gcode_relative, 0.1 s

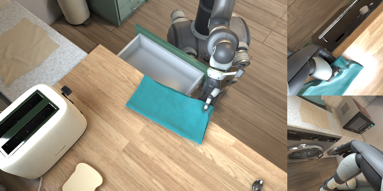R 550 23 1115, 1 0 -100, 100 0 1, 81, tips 13 -10 103, 18 89 104, 3 89 105, -11 90 102, -24 88 86. L 263 681 949, 62 77 -16, 28 -3 96, 0, tips 15 -40 101, 19 -52 106, 4 -47 104, -11 -44 102, -23 -46 92. Camera 481 965 1696, -1 -43 -90, -99 9 -4

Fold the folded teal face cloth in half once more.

T2 G91 G1 X1.8 Y-0.2 Z4.4 A1.6 B1.7 C-0.2 S0.0
